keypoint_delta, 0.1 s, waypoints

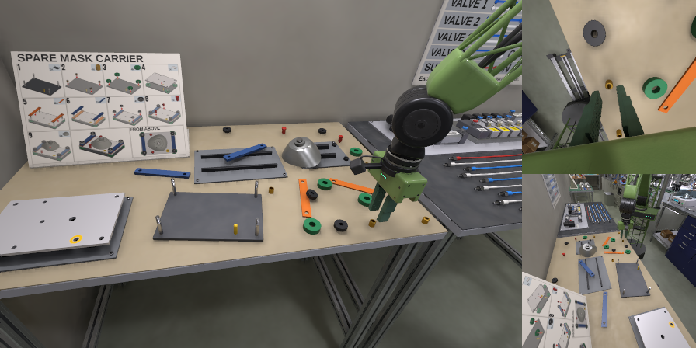R 289 413 435, 0 100 0, -19 0 98, 26. Base. Camera 446, 3 58 81, 100 -6 0

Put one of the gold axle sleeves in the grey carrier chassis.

R496519499500500505503500497 B500500500
